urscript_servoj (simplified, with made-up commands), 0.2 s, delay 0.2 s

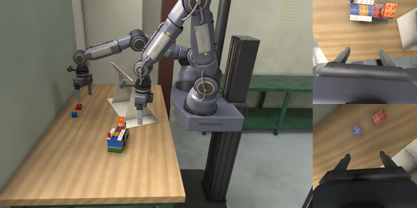R joints -22 79 -37 37 18 73 28, 667 -77 931, 0 0 -100, -38 -92 0, 91. L joints -21 20 -24 128 -21 34 5, 342 223 970, 0 0 -100, -19 -98 0, 90. Torso joints 591. Base. Camera 347 1070 1439, -7 -90 -43, -100 6 4
right: servoj([-0.3820, 1.3727, -0.6510, 0.6377, 0.3077, 1.2745, 0.4948])
right: rq_move(44)
left: servoj([-0.3623, 0.3571, -0.4256, 2.2404, -0.3693, 0.5860, 0.0818])
left: rq_move(47)
set_torso([0.591])
set_base([0.000, 0.000, 0.0000])

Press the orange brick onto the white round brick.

halt
